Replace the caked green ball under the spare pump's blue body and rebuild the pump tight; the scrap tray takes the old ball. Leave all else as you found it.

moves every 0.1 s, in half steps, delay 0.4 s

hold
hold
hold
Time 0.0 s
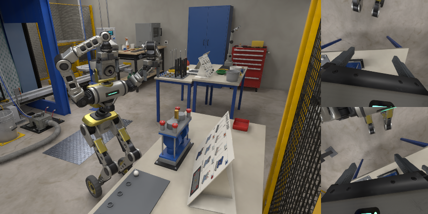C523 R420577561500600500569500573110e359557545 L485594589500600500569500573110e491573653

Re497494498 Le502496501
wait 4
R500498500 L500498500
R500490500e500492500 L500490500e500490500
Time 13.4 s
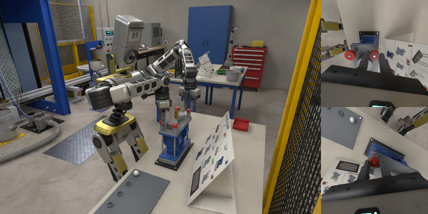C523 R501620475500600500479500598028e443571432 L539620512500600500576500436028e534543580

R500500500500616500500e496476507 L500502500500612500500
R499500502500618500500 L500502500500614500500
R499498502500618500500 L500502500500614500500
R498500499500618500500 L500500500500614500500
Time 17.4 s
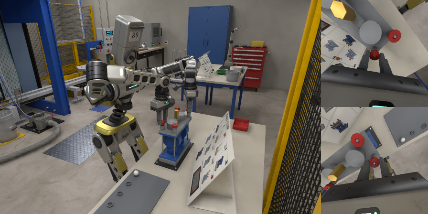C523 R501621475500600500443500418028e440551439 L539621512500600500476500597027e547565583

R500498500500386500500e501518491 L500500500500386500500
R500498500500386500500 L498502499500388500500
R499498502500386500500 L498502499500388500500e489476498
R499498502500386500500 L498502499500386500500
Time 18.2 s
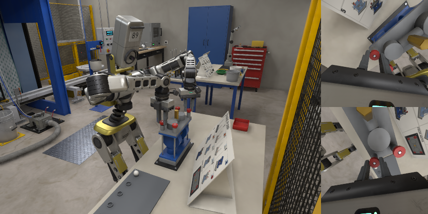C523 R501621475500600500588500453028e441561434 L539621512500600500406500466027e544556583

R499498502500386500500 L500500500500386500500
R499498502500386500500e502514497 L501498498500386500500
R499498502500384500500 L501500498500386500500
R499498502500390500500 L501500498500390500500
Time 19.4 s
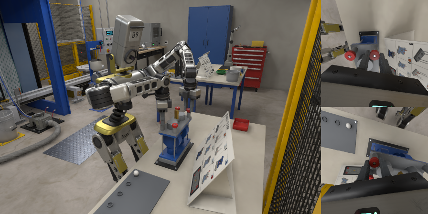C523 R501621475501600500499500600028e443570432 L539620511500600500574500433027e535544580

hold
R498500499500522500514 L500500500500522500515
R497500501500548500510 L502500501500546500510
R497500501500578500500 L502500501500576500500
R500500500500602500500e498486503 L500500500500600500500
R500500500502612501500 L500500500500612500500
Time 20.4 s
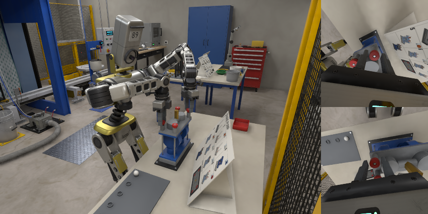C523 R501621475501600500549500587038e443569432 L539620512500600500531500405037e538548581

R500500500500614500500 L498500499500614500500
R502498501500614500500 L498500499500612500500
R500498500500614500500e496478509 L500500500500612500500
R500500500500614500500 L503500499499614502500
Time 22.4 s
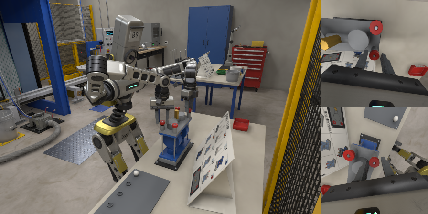C523 R501620475500600500400500504038e439544444 L539620512500600500567500574037e549570583

L500500500500500500500
hold
R500500500500496500463 L500500500500496500463
R500500500499478502500 L500500500500478500500
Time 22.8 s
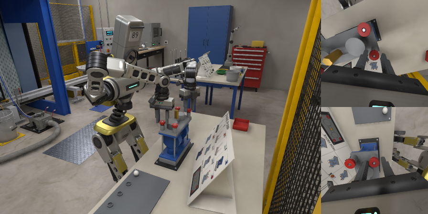C523 R501620475500600500405500533038e439542446 L539620512500600500586500551037e549571583

R500500500499456502500 L502500501501456498500
R500500500500426500500 L502500501501426498500
R500500500502400501500 L502500501500400500500e496484502
R500500500502388501500 L502500501500388500500
R500500500500386500500e502524482 L501500498500386500500
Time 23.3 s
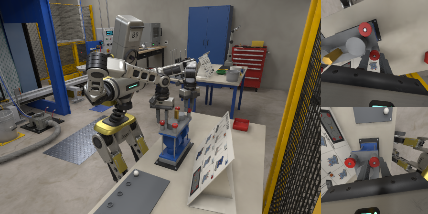C523 R501620475500600500402500522028e439543445 L539620512500600500580500560028e549570583

R498500499500386500500 L501500498500386500500
R498500499500386500500 L500500500500386500500e493480500
R498500499500386500500 L500500500500388500500
R498500499500386500500 L500500500500388500500
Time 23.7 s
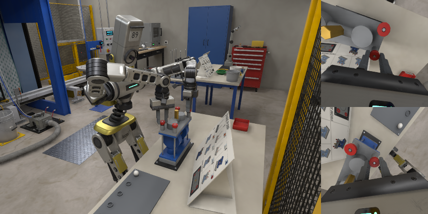C523 R501620475500600500413500451027e440549441 L539620512500600500519500598028e548567583

R498500499500386500500e502518489 L500500500500386500500
R500500500500386500500 L500500500500386500500
R500500500500386500500 L500500500500386500500e489476498
R500502500500386500500 L500500500500386500500
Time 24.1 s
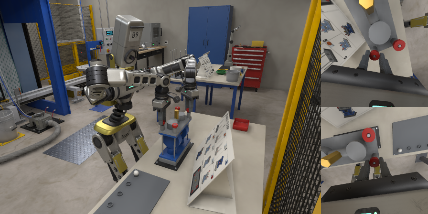C523 R501620475500600500479500402027e440555437 L539620512500600500440500580028e547564583

R500500500500386500500 L500498500500386500500
R499500502500386500500e502516494 L501498498500386500500
R500500500500386500500 L501498498500386500500
R500500500500386500500 L501498498500386500500e487474498
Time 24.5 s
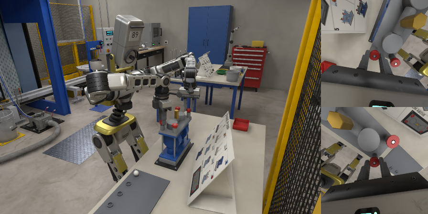C523 R501620475500600500559500419027e441560435 L539620512500600500400500508028e545559583

R500500500500386500500 L501498498500388500500
R500500500500386500500 L503498499500388500500
R499500502500386500500e502514497 L503498499500386500500e483474496
R499500502500386500500 L503500499500386500500
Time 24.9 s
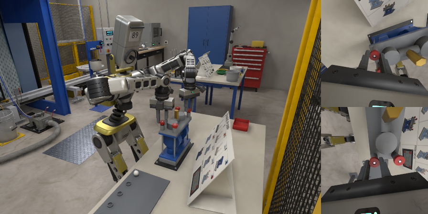C523 R501620475500600500600500490027e442564434 L539620512500600500427500431028e543555583

R499500502500386500500 L503500499498386499500
R499500502502390501500e502512497 L501500498500390500500
R499500502502410501500 L501500498500412500500
R498500499500438500500 L501500498501438498500
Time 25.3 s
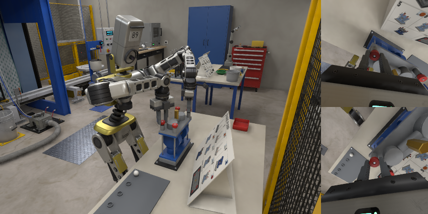C523 R501620475500600500580500560027e443567433 L539620512500600500492500400028e540551582

R498500499500468500500 L501500498501468498500
hold
hold
R500500500500500500500
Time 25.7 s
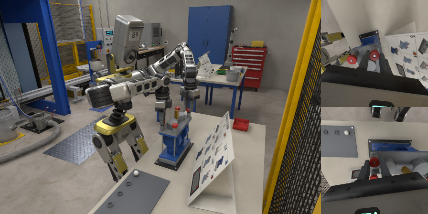C523 R501620475500600500516500599027e443569432 L539620512499600500563500423028e537546581

hold
hold
hold
R497500501500522500515 L501500498500522500515
R497500501502548501510 L501500498500546500509
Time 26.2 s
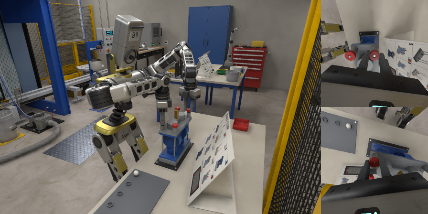C523 R501620475501600500501500600027e443570432 L539620512500600500574500432028e536545580

R497500501502576501500 L500500500500576500500
R499500497500600500500 L500500500500600500500
R500502500500612500500e497480505 L499502502500612500500
R500502500500614500500 L500500500498614499500
R500500500500614500500 L500500500500614500500
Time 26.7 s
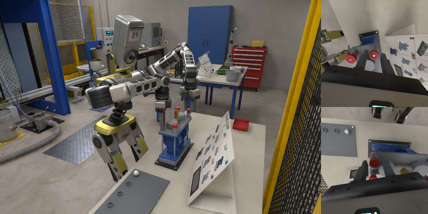C523 R501620475500600501525499597037e443570432 L539620511500600500557500418037e537546581

R500500500500614500500e496482507 L500500500500612500500e512522503
R500500500500614500500 L500500500500612500500
R500498500500614500500 L500500500500614500500
R500498500500614500500e497478508 L500500500500614500500
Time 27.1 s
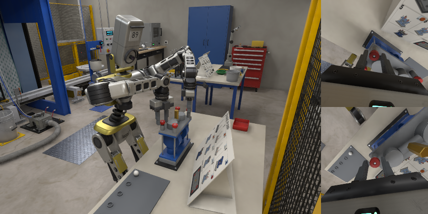C523 R501621475500600500592500539037e442566433 L539620511500600500468500405037e542553582

R500500500500614500500 L502500501500612500500
R500500500500614500500 L502500501500612500500e508516503
R500500500500614500500 L500502500500612500500
R500500500500614500500e495474511 L500500500500614500500
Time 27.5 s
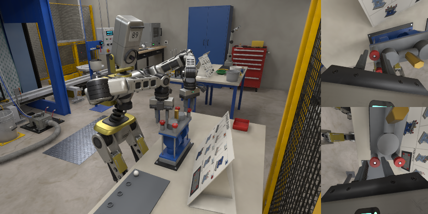C523 R501620475500600500590500457037e441562434 L539620511500600500408500460037e544558583

R500498500500614500500 L500500500500614500500
R500498500500614500500 L500500500500612500500
R500500500500614500500 L500500500500612500500e504514501
R500500500500614500500e496472517 L500502500500612500500
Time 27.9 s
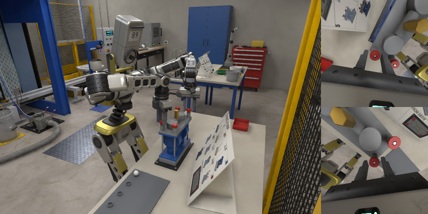C523 R501620475500600500537500407037e441559435 L539620512500600500405500531037e546561583

R500500500500614500500 L498500499500614500500
R500500500500614500500 L498500499500614500500
R500500500500614500500 L500500500500612500500
R499500502500614500500e499468523 L500500500500612500500e504510498
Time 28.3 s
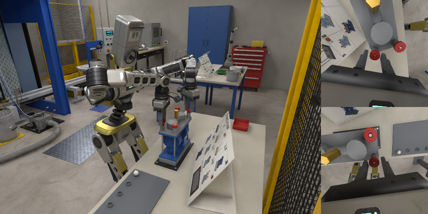C523 R501620475500600500455500410037e440554438 L540620512500600500460500592037e547565583

R501500503500608500500 L500498500500610500500
R500498500500588500500 L500500500500588500500
R500500500500562500500 L502500501500560500500
R498500499500532500500 L500500500501532498500
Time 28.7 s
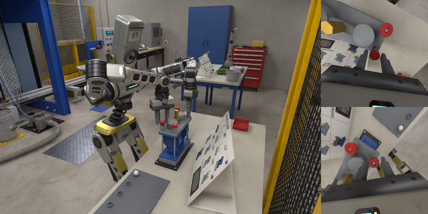C523 R501620475500600500403500474037e439548441 L539620511500600500541500591037e549569583

L500500500
hold
hold
R502500501500478500463 L500500500500478500463
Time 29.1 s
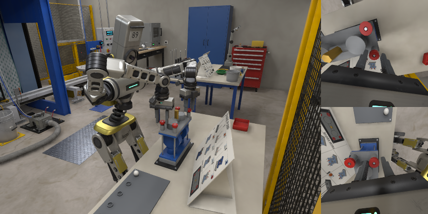C523 R501620475500600500405500532037e439542446 L540620512500600500585500553037e549571583

R502500501500454500500 L500500500500454500500
R500500500499424502500 L502500501500424500500e496488502
R497500501499400502500 L500500500500400500500
R497500501499388502500 L500500500500388500500
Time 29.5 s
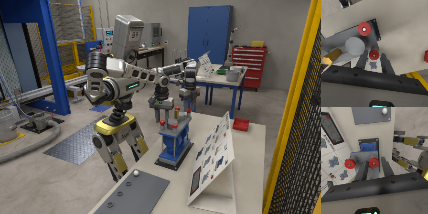C523 R501620475500600500405500531037e439542446 L540620512500600500584500554034e549571583

R497498501500386500500e502524482 L500500500500386500500e494482501
R497498501502384501500 L498500499500386500500
R497498501499384502500 L499500497500388500500
R497498501499386502500 L501500498500388500500
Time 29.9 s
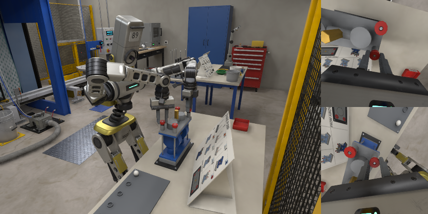C523 R501620475500600500404500471028e439547443 L539620511500600500538500592027e549569583

R497500501499386502500e503520488 L501500498500386500500e493480500
R496498499499386502500 L501500498500386500500
R497498498499386502500 L501500498500386500500
R498498499499386502500e504520491 L502500497500386500500
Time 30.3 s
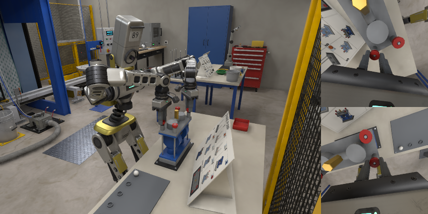C523 R501620475501600500468500405028e440554438 L539620512500600500448500585027e547565583

R498500499499386502500 L502498497500388500500
R498500499499386502500 L502498497498388499500e488476499
R499500497499386502500 L502500497498386499500
R499500497500386500500e503516495 L502500497498386499500
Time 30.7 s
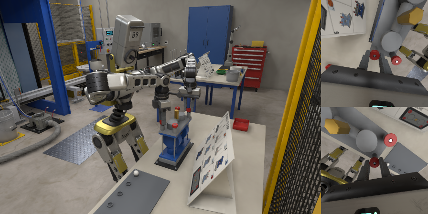C523 R501620475501600500540500408028e441558436 L539620512500600500404500528027e546562583

R499500497500386500500 L502500497500386500500
R499500497498386499500 L502498497501386498500
R501500498500386500500 L502498497501386498500e483470496
R501500498500386500500 L502498497501388498500
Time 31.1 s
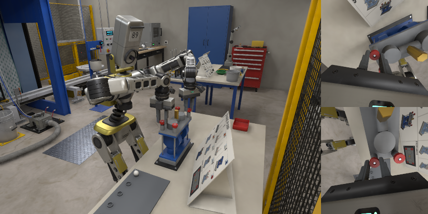C523 R501620475500600500595500469027e442563434 L539620512499600500415500448027e544558583

R501500498500386500500e504512498 L502498497501388498500
R501498498500386500500 L502498497501386498500
R501496498500390500500 L502498497500390500500
R501494498500410500500 L502496497498412499500
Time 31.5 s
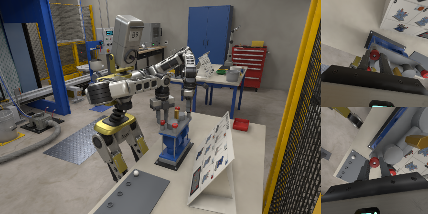C523 R501620475500600501586500551027e442566433 L539620512499600500482500402027e542553583

R501494498501438498500e500502500 L501496498498440499500
R501496498500468500500 L501496498498470499500
R500500500 L501498498500490500500
hold
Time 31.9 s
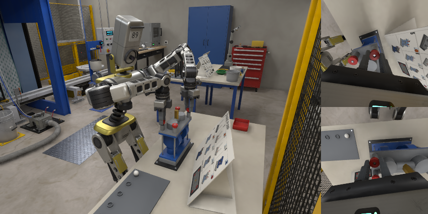C523 R501620475499600500522500597027e443570432 L539620511499600500559501419027e538548581

hold
R500490500 L502492501e494490501
R499478502 L502482501500502500500
R499468502500506500500 L501470498498510499500
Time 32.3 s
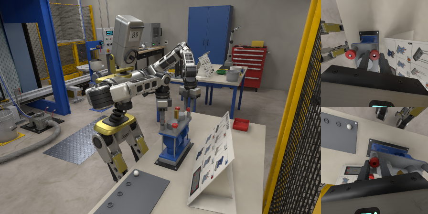C523 R501619475500600500502500600027e443570432 L539619511500600500574500432027e537546581

R498468496500518500500 L502466501500526500500
R489478481500548500500 L511476517500558500500
R478492461500576500500 L521494538500588500500
R464504435500596500500 L536510569500604500500
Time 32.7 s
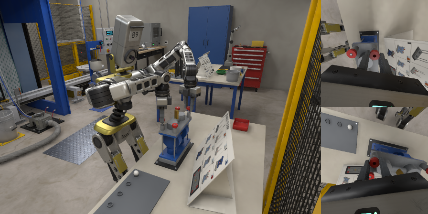C523 R501616475500600500502500600027e443569432 L539617511500600500573500432027e536544581

R452518413500606500500e414510474 L549526593500608500500
R446554401500610500500e404524475 L556566604500610500500
R446592401500610500500 L554606606501612498500
R454620410499610502500 L543628584501612498500e517578572
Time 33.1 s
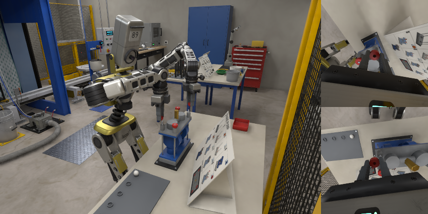C523 R498612469500600500543500590027e439567431 L542613517500600500532500405027e538546586

R466632425499610502500 L527634557501610498500e514566540
R480638451498610499500 L513634530500612500500
R492640476498610499500 L506632516500612500500e518570498
R500634493498604499500 L503624507500608500500
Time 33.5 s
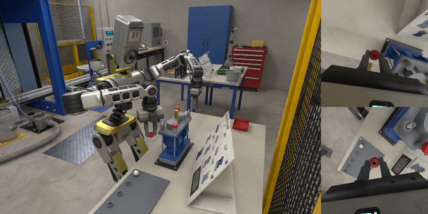C523 R487627448500600501595500530027e420573426 L554630539500600500453500412027e544560607

R501620498498594499500 L502614501498602499500
R500592500499568497500 L501586498498578499500
R503562499501540498500 L501558498500548500500
R503536499500518500500 L501532498500522500500
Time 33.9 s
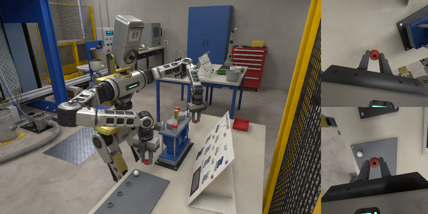C523 R483656439500600500587500452027e414584424 L557658545500600500403500475027e547575612

R503520499 L500518500
R502508501
hold
hold
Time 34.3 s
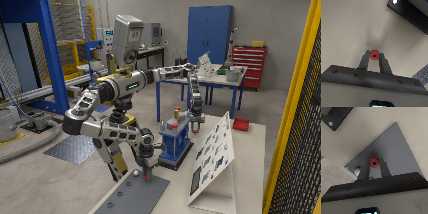C523 R483674439500600500559500419027e417592424 L557675545500600500403500524027e550584607

R500500500501500498518 L500500500500500500518
hold
R500500500500500500500
hold
R500498500 L500498500
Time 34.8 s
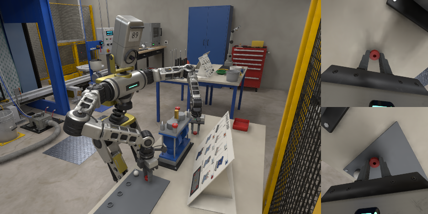C523 R483676439500600500558500419027e419593424 L557677545500600500403500525027e550585607

R500488500e503486499 L498488499
R501468498e496484499 L498470499
R501430498 L503432502
R499394497500504500500 L508394503500506500500
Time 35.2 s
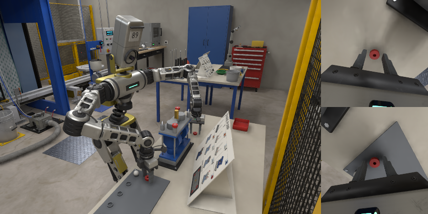C523 R483676439500600500558500419045e418593424 L557677545500600500403500525045e550586607

R500374500500520500500 L507370500500528500500
R501370503500542500500e485450504 L502366497500552500500
R502364504500568500500 L499364497500580500500
R509360508501592503500 L493362496502600501500
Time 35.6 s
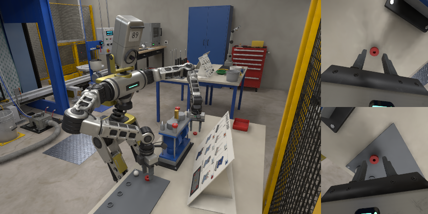C523 R483665439500600500558500418045e415587424 L557666545500600500403500525045e548580611

R528364523502606501500 L473364482502608501500
R548374539502610501500 L452374463502610501500e495450468
R568406557502610501500 L431404445500612500500e499452447
R580440570499610502500 L415436429500612500500e503462430
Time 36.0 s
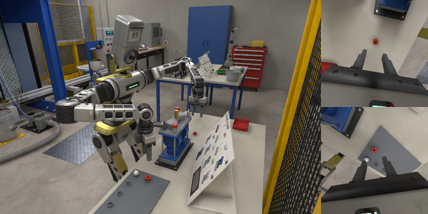C523 R484636439501600499523499403045e413577425 L558637544500600499424501565045e545571615

R589472576499612502500e600448540 L405470422502612501500e507474418
R590492577500612500500e596456547 L406490425502610501500e505484412
R579502569501610498500 L417500437500610500500e505496424
R563508557501608498500 L436508452499608502500e505506438
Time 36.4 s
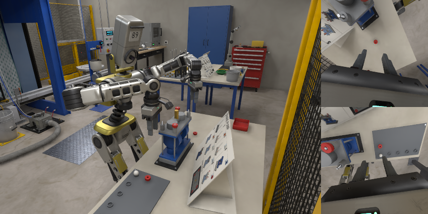C523 R493614447501600500454500411045e423568428 L548615537500600499485501599045e545564610

R538524533500594500500 L463526476499600502500e509520465
R517542514500576500500 L487544491500584500500e512532486
R505546503501548498500 L498548499500554500500e511532498
R503538499499522497500 L500538500500526500500
